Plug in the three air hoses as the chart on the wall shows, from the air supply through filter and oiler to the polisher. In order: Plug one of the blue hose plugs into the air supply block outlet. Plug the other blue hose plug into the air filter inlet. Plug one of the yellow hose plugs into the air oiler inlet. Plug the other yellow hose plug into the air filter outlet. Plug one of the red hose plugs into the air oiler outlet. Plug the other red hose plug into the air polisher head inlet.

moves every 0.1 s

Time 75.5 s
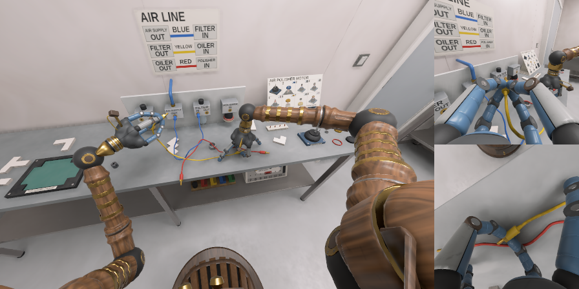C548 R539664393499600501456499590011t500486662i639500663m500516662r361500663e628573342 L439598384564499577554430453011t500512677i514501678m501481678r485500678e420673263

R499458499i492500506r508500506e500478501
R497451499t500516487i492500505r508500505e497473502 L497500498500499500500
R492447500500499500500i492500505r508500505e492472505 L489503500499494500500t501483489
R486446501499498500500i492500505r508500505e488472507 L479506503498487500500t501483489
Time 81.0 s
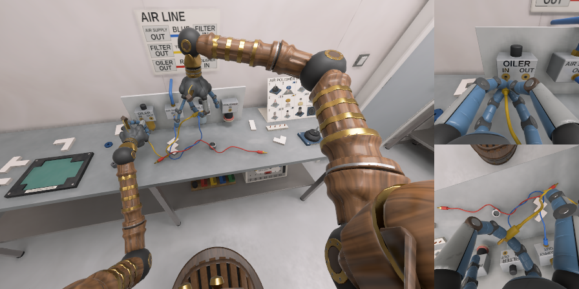C547 R482600397499600500437500577010t500487662i616500677m500516662r384500677e579539360 L394631418483516597568431524011t500511677i513501678m500481678r485501678e427674263

L501497497
hold
L501497499t500481487i469499478m500531480r531499479
L501498502t500483489i473499482m500527483r527499482
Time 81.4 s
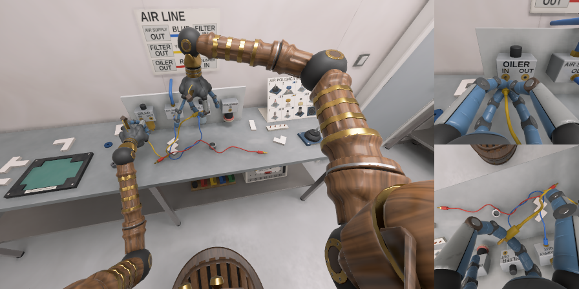C548 R482599397499600500437499577010t500487662i616500677m500516662r384500677e579539360 L394630418483516597568431523011t500512677i514501678m500481678r485501678e428674263

L500499504
L499499504t500483489
L500499504
L500499502
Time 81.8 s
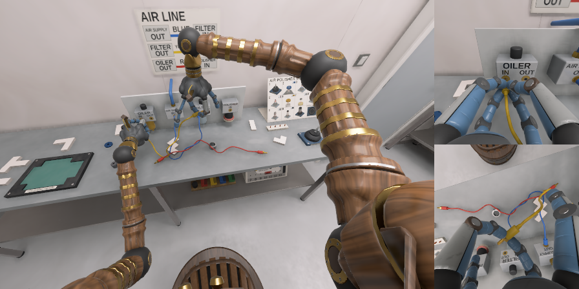C547 R482599397499600500437499577010t500487662i616500677m500516662r384500677e579539360 L394630419483516597568431523011t500512677i514501678m500481678r485501678e427674265

Lt500481487i469499478m499531480r531499479
Lt500478485i466499475m499534477r534499476
Lt500476482i463499471m499537473r537499472
Lt500476483
L500499503
L499499507
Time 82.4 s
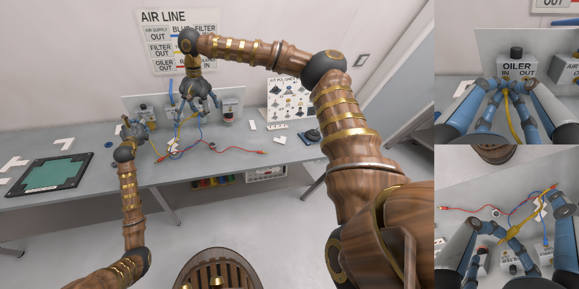C547 R482599397499600500437499577010t500487662i616500677m500516662r384500677e579539360 L394630420483516597568431523011t500511677i513501678m500481678r485501678e427674265

L498499511
L498499511
L498499511
L498499513
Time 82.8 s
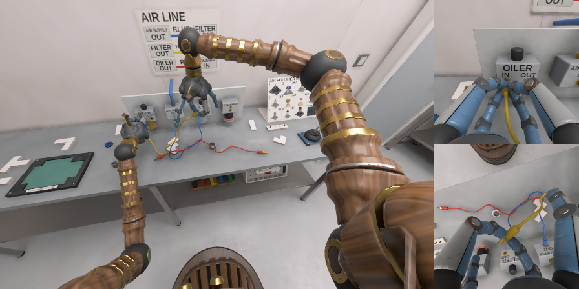C547 R482599397499600500437499577010t500487662i616500677m500516662r384500677e579539361 L393630423483516597568430523011t500511677i513501677m500481678r485501678e426673268

L498499513
L498499511
hold
hold
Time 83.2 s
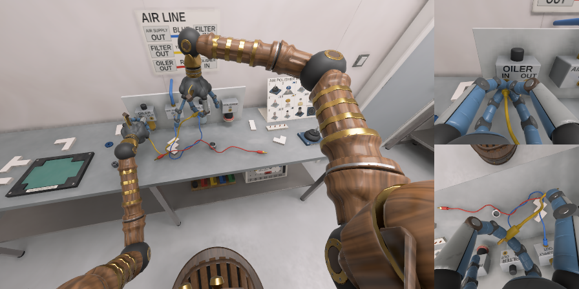C547 R482599398499600500437499577010t500487662i616500677m500516662r384500677e579540361 L393630425483516597568431524010t500510676i513500677m499480678r485501678e425673270

L499499506
L500499502
L501499499
L502499497
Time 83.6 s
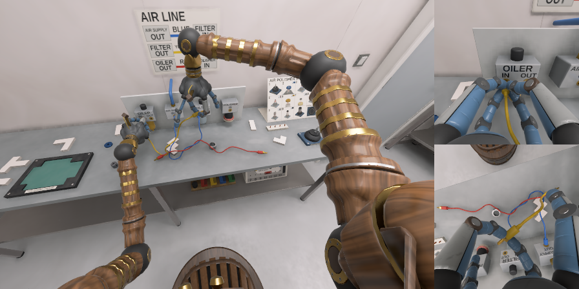C547 R482600397499600500437500577010t500487662i616500677m500516662r384500677e579539360 L393630423483516597568431524011t500511677i513501677m500481678r485502678e426673267

L502498497
hold
hold
hold
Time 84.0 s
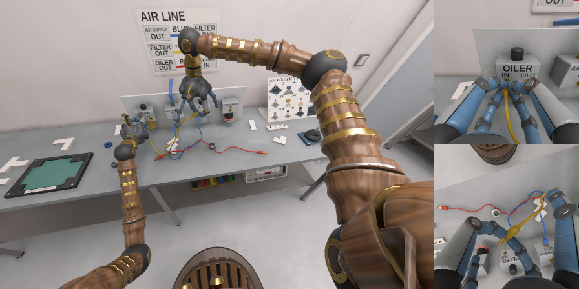C548 R482599397499600500437499577010t500487662i616500677m500516662r384500677e579539360 L393630422483516597568431523011t500511677i513501677m500481678r485502678e426673267

L501498499t500482488i471499480m500529481r529498480
L501498500t500494497i490500495m500511495r511499495
L501498499t500501500i501500500m500499500r499500500
L501497498t500501500
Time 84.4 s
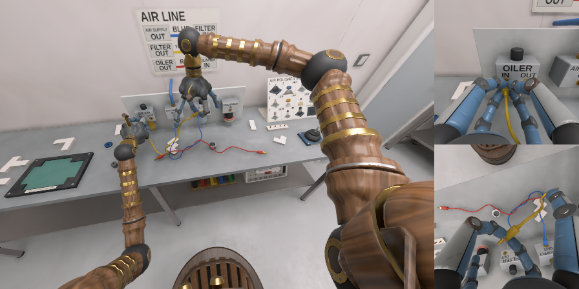C548 R482599397499600500437499577010t500487662i616500677m500516662r384500677e579539360 L393630423483516597568431523014t500513678i515501678m500478679r483502679e426673267

L501496498t500502499i501500499m500499499r499500499
L501495497t500502499i502500499m500499499r499500499
L501491495t500508500i507500500m500496499r495500499
L502487493t500514502i513500501m501490499r488499500
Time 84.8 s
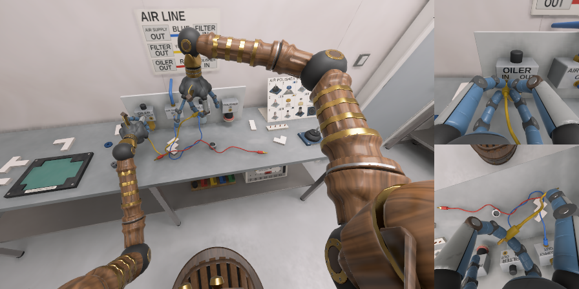C548 R482599397499600500437500577010t500487662i616500677m500516662r384500677e579539360 L393628422483516597568431523022t500515677i517501677m499474679r480502678e426673267

L503483490t500518502i518500502m501484499r480498500
L504481485t500516502i516499502m501481499r484498501
L505482477i510499501m500491501r492499501
L506483469500502500500m500500501
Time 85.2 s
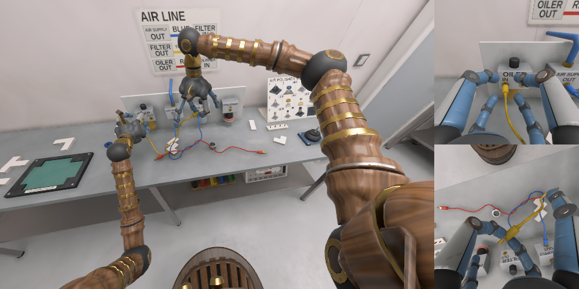C548 R482599397499600500437500577010t500487662i616500677m500516662r384500677e579539360 L395620413483516597568431523059t500536679i535500679m500457678r463500679e426673266

L511478462501509500500i502500500m500506501
L516472457502517499500m500506500
L521468455502522499500
L525468455502524499500
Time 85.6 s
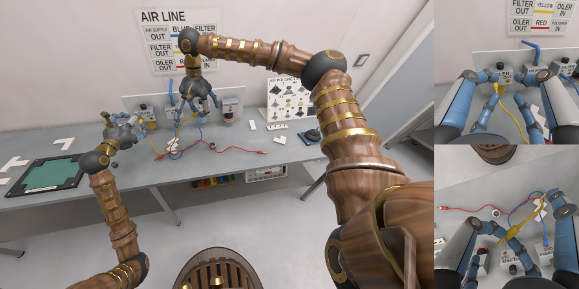C547 R482599397499600500437499577010t500487662i616500677m500516662r384500677e579539360 L402610397504514599571430507054t500536679i536500679m500463679r463500679e426675260

L530468458503525499500
L535468461503526499500e481495505
L540470464503527499500
L543473468502527499500
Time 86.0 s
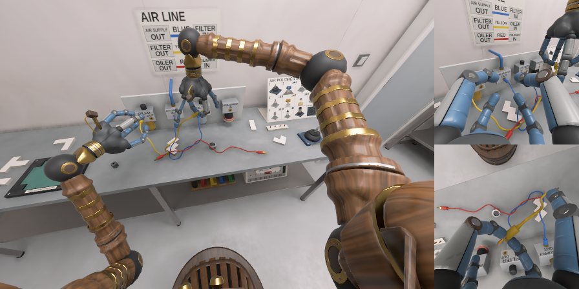C547 R482600397499600500437499577010t500487662i616500677m500516662r384500677e579539360 L421595378543509590566429475053t500536679i536500679m500463679r463500679e420674261

L548476475502526499500
L551481481503524499500
L548486487502521499500
L540489492502517499500
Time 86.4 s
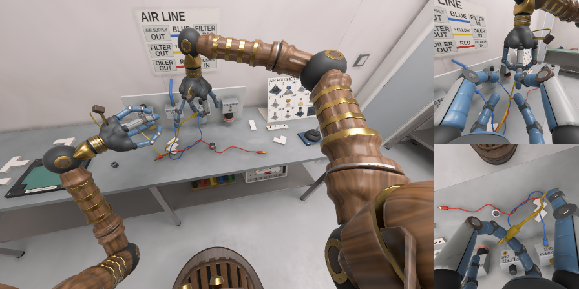C547 R482600397499600500437500577010t500487662i616500677m500516662r384500677e579539360 L442588370569506572554430453053t500536679i536500679m500463679r463500679e416671267

L530492496501512499500
L521495498501508499500
L511498498
L504499498500502500500
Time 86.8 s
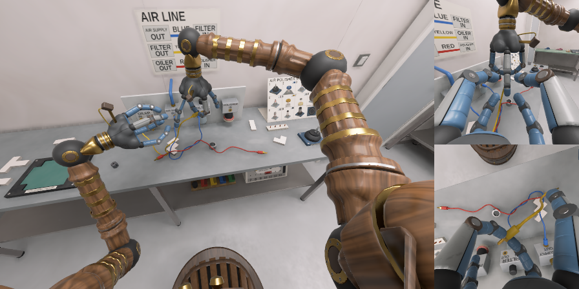C548 R482600397499600500437499577010t500487662i616500677m500516662r384500677e579539360 L449586368576504565549430448053t500536679i536500679m500463679r463500679e416670270

hold
hold
L508500506
L517500514
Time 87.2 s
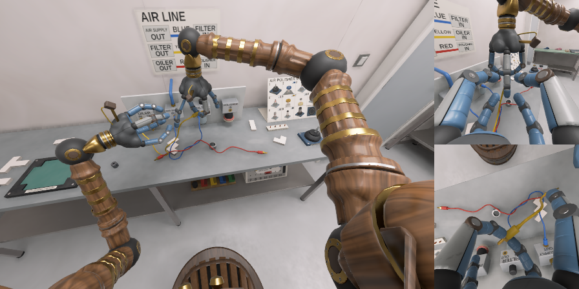C547 R482599397499600500437499577010t500487662i616500677m500516662r384500677e579539360 L451586370576505564548430448053t500536679i536500679m500463679r463500679e416670271

L526501521499500501500
L533502525
L535503528
L535504527
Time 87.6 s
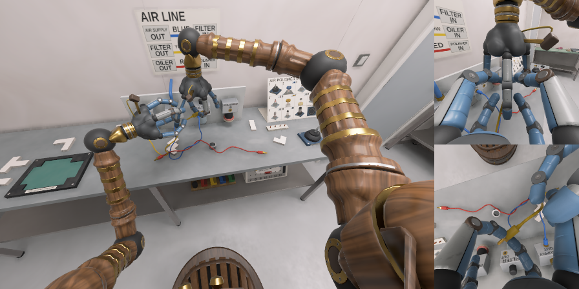C548 R482600397499600500437500577010t500487662i616500677m500516662r384500677e579539360 L465588382577506564549430448053t500536679i536500679m500463679r463500679e418668277

L530505524
L525508519t500496500i496500500m500503500r503500500e505498506
L518513513t500496498i495500498m500504498r505500498
L511516508t500489495i484500493m500515494r515500494
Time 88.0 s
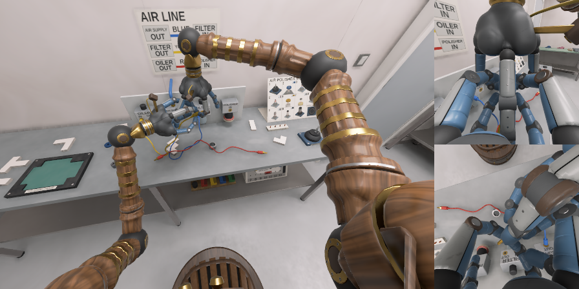C548 R482600397499600500437499577010t500487662i616500677m500516662r384500677e579539360 L475593390577506564549430448046t500532678i533500678m500466678r467500678e421668279

L507516504t500496500i496500500m500504500r504500500
L504513502r501500502
L502507501t500503502i504500502m500497502r497500502
L501501500t500491496i486500494m500514494r514500494
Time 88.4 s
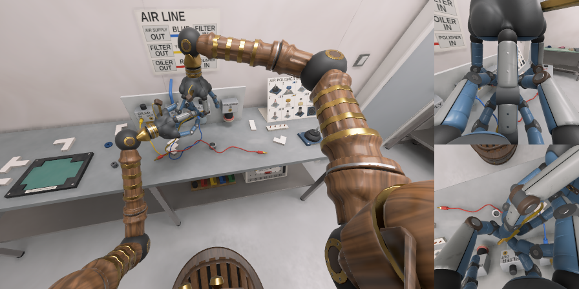C548 R482599397499600500437499577010t500487662i616500677m500516662r384500677e579539360 L477597392577506564549430448039t500530678i529500678m500471678r471500678e423669276

Lt500501500i501500500m500500501r500500501
Lt500500501i502500502m500498502r499500502
Lt500500503i503500504m500497504r498500504
Lm500502501r503500501
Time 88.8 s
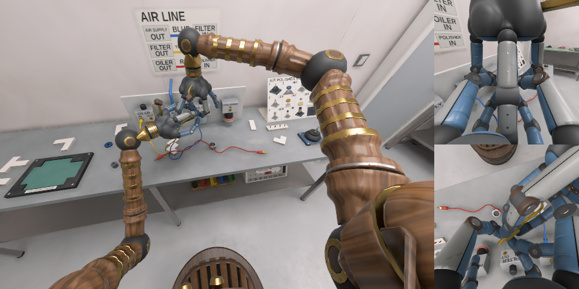C548 R482599397499600500437499577010t500487662i616500677m500516662r384500677e579539360 L477597392576506564549430448034t500527679i527500679m500473679r473500679e424669276

Lt500495500i496500500m500504500r505500500
Lt500494500i494500500m500505500r506500500
Lt500495500m500505500r506500500
Lt500495500i495500500m500505500r506500500
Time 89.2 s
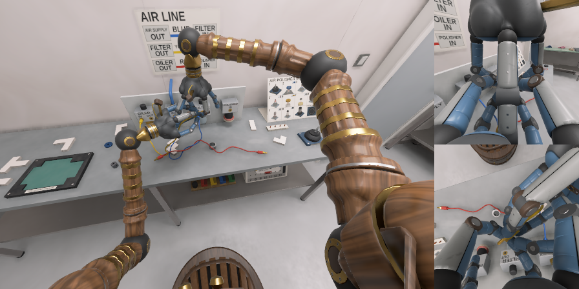C548 R482600397499600500437499577010t500487662i616500677m500516662r384500677e579539360 L477597392576506564549430448023t500520679i522500679m500478679r480500679e423669276

Lt500494500i494500500m500505500r506500500
Lt500494500i494500500m500505500r501500500
Lt500494500i494500500m500500499r501500499
Lt500493499i493500499
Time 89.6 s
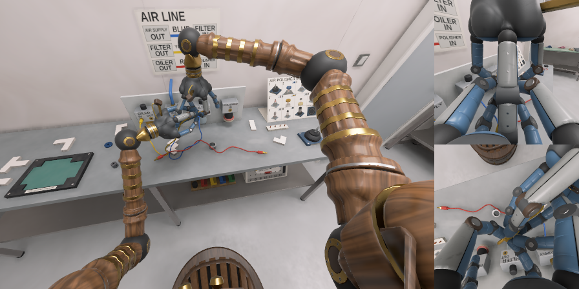C548 R482600397499600500437499577010t500486662i616500677m500516662r384500677e579539360 L477597392576506564549430448016t500515680i518500680m500480680r481500680e423669276

Lt500495499i492500499
Lt500499499i492500499
Lt500493496i491500495m500508496r510500495
Lt500483489i477500484m500523487r525500485
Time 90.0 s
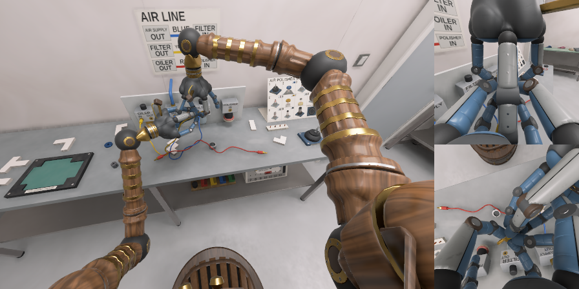C548 R482600397499600500437500577010t500486662i616500677m500516663r384500677e579539360 L477597392576506564549430448013t500512679i513500680m500479678r481500680e423669276

L501500499t500474482i465499471m500535476r538500473
Lt500472481i462499469m499538473r540500470
Lt500475483i464499472m499536475r538500472
L500501499t500488493i482500489m499518490r520500489
Lt500501500i501500500m500500501r499500500
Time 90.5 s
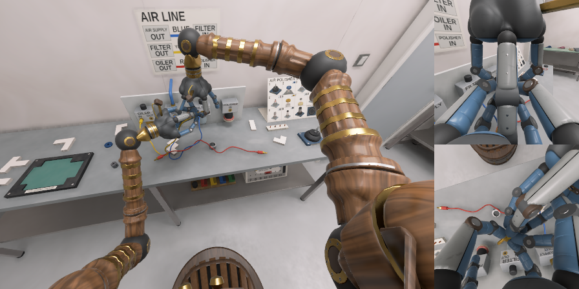C548 R482600397499600500437499577010t500486662i616500677m500516663r384500677e579539360 L477597392576506564549430448011t500511678i512501679m501480678r482500679e424669276

L500503499503501497500t500501500i501500500m500499500r499500500
L500505500508502492500t500502500i502500500m500498500r498500500
L499505500507502491500t500502499i502499499m500498499r498500499
L499504499504501495500t500503499i503499499m500497499r497499499
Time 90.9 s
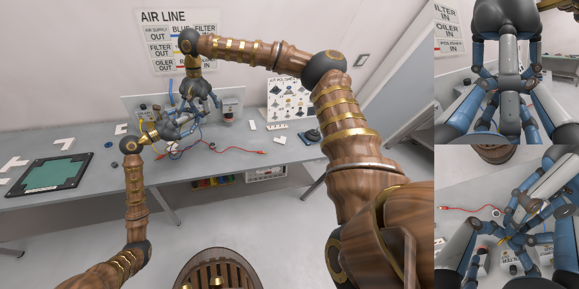C548 R482600397499600500437499577010t500486662i616500677m499516663r384500677e579539360 L477598392578494562541430442017t500515679i515502679m501478678r480501679e426672270

L500502499t500508499i509498499m500494500r495499499
Lt500509500i509498500m499496501r497499501
Lt500508500i509499500m499498501r499500500
Lt500497501i498500501m499502501r503500501
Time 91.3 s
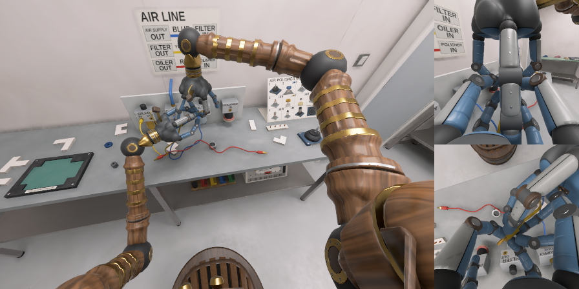C548 R482599397499600500437499577010t500486662i616500677m500516663r384500677e579539360 L477599392578492562540430441031t500524678i524500678m500474678r476500679e427672269

Lt500496500i496500500m500504500r506500499
Lt500495500m500505500r505500500
Lt500495500i494500500m500505500r506500500
Lt500495500m500505500r505500500
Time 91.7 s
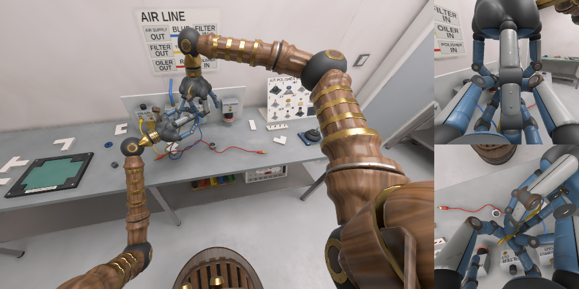C548 R482599397499600500437499577010t500486662i616500677m500516663r384500677e579539360 L477599392578492562541430441021t500519679i520500679m500478679r481500679e427672269

Lt500495500i495500500m500505500r506500500
Lt500500499i494500499m500505499r501500499
Lt500501499i498501499m500505500
Lt500497499i496501498m500502499r505500498
Lt500485493i482500489m500516491r521500489
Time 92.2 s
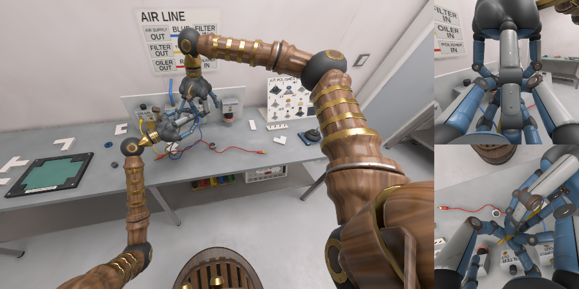C548 R482600397499600500437499577010t500486662i616500677m499516663r384500677e579539360 L476599392578492562541430441015t500518679i517500680m500483679r483500680e427672269

Lt500477488i471500481m500526482r531500481
Lt500478487i470500480m500527482r531501480
hold
Rt500513489m501478482 Lm500527482r530502480
R501499499t500505496m500491494 Lt500479487i470501480m499528481r531502479
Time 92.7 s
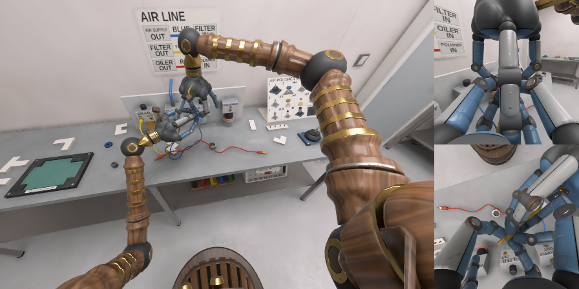C548 R482600397499600500437500577010t500486662i616500677m499516663r384500677e579539360 L477599392578492562540430441011t500515679i516499679m500484678r485499679e427672269

R502499500t500499500m500500501 Lt500479486i469501479m499528480
R503499501m500501500 Lt500478486i468501478m500529480r532502478
R503499501t500498500m500502499 Lt500477485i467501477m500531478r534502476
R506498504t500498500m499502499 Lt500474483i463501473m500534475r537502472
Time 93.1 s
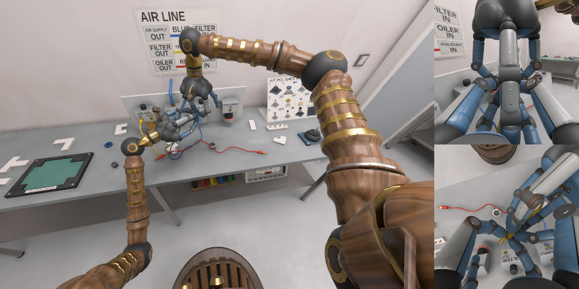C548 R483599398499600500436499577015t500484663i616500677m500518663r384500677e580539360 L477599392578492562540430441011t500515679i516499679m500484678r485499679e427672269

R510496507t500494500i504500498m499504499r496500498 Lt500474482i463501472m500535474r538502471
R512489509t500489500i515500492m500510499r485500492 Li462501472m500535473
R512481509t500491500i517500491m500508500r483500491 L501500499500499500500t500473481i462501471m500536472r539502470
R509471506i517500490m500505500r483500490e500486496 L504502502499495501500
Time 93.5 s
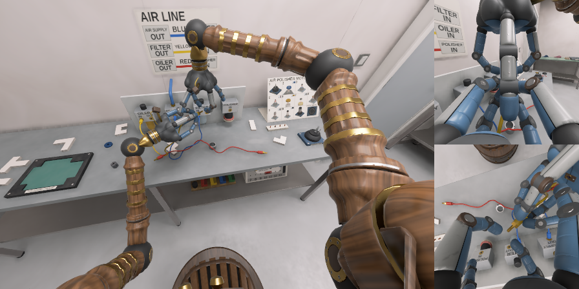C548 R488594402499600500437499577033t500474663i630500669m500527663r370500669e582538359 L477600392577493563542430442011t500515679i516499679m500484678r485499679e427672269

R505465502i515500490r485500490e495482496 L508504505499490503500
R501465499i513500490r487500490e492484497 L511507508498485504500
R497469496e489487498 L513509511498481505500
R507478496501495500500i504500496e501492497 L514510512498479505500
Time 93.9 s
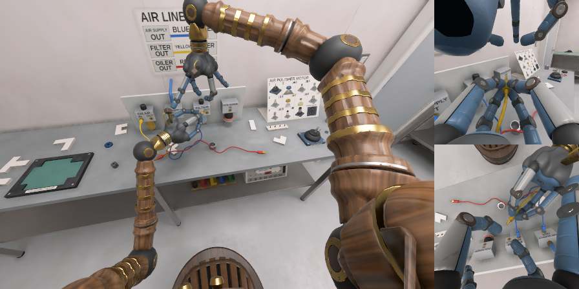C547 R489579402499600500436499577034t500474662i642500661m500527663r358500661e581530357 L481604398560499580558432455011t500515678i516499679m500484678r485499679e432674266

R524493496501488500500i505500496r496500496e519500496 L514510511499480505500
R537501497500484500500 L514508511499480505500
R541503497499483500500i504500496 L514509511498481505500
R541503497499482499500i501500499r497500497 L513509510498481505500
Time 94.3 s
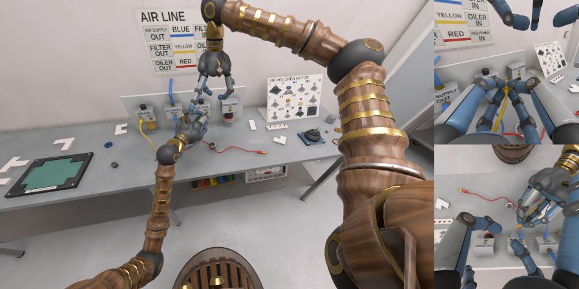C548 R504580401499600500419499559034t500474663i646500657m499527663r358500661e592532354 L486608404536505593573436476011t500515678i515499679m500484678r485499679e438675264

R540503496500482499500e532508491 L512509511499481505500r539501470
R541503495500482500500e534508489 L513510512499481505500
R543502495500481500500r497500497e534510488 L514512513498480505500
R545503496500479499500e534500483 L514515516498479505500
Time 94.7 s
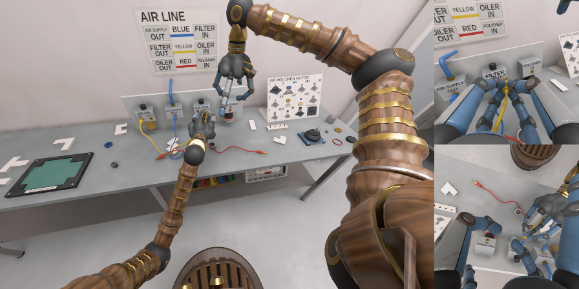C547 R523581400498600501405498532034t500474663i646500657m499527663r359500662e609536349 L491614410508509599581442499011t500515678i515499679m500484678r485499679e444673269

R551503496499477499500r497500497e537496478 L513521521498479505500
R556503495499475499500r497500497e539504477 L511526524498480505500
R557504495500474499500r497500497e538505475 L507528523499485504500
R555504495500475499500r497500497e536498471 L503526520500491502500
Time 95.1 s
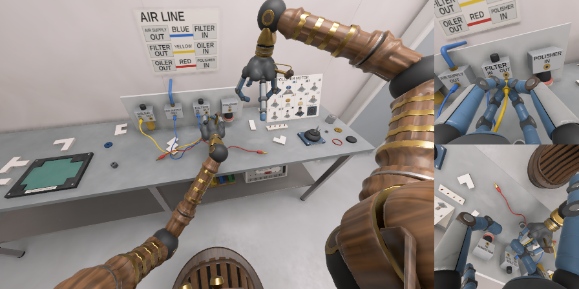C548 R547583398499600500400499494034t500474663i646500657m499527663r361500664e626536337 L494626421483511598582447520011t500515678i515500678m500484678r485499679e450669278

R547503495500478499500r497500497e530502475 L499521514500496501500
R538502496500482499500e522509483 L497515508
R528502498500487499500r495500496e515509489 L497508504
R519502498500491500500e509506493
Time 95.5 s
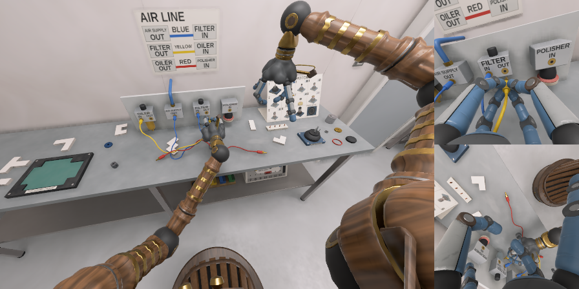C547 R563585397499600500405499469034t500474663i646500657m499527663r362500664e638538328 L493631425481511598582447522011t500515678i515500678m500484678r485499679e451669280

R509500498e504504497
R502499498500499499500r495500496
Rr496500496
hold
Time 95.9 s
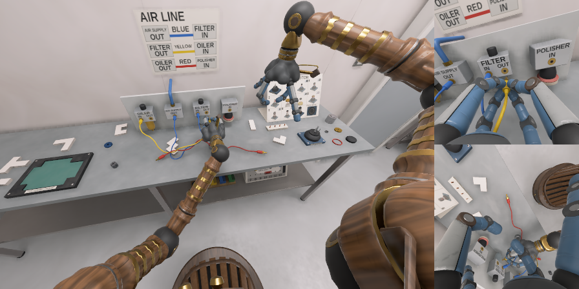C548 R564585397500600500406500466034t500474663i646500657m499527663r357500661e639538326 L493631425481511598582447522011t500515678i515500678m500484678r485499679e451669280

Rr496500496
Rr497500497
hold
R498498498
Rr497500497
hold
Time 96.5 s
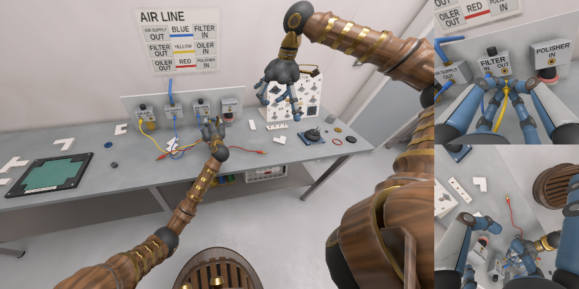C548 R564585397500600500406500466034t500474663i646500657m499527663r359500662e639538326 L493631425481511598582448522011t500515678i515500678m500484678r485499679e451669280

Rr497500497
Rr497500497
Rr494500495 L497499502
L494499509
Rr492500493 L493499514
